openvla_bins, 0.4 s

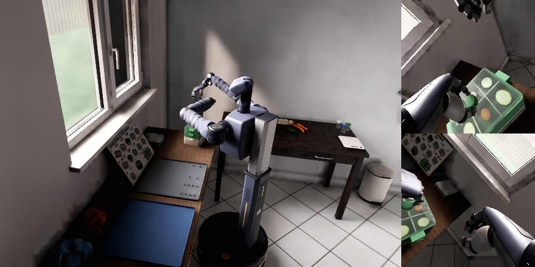R -28 -288 2391, -5 89 45, -99 2 -16, 14, tips 15 32 125, 21 61 125, 4 61 126, -12 62 122, -28 63 109. L -27 -103 2267, -8 89 45, 83 31 -46, 14, tips 15 -26 124, 15 -66 125, 7 -45 63, -10 -43 56, -22 -42 51. Base. Camera 1119, 5 -89 -45

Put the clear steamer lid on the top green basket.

128 128 128 128 128 128 35 128 128 128 128 128 128 128 128 128 128 128 128 128 128 128 124 129 126 128 128 128 0 128 127 127 128 128 128 128 128 128 128 128 128 128 128 128 128 128 128
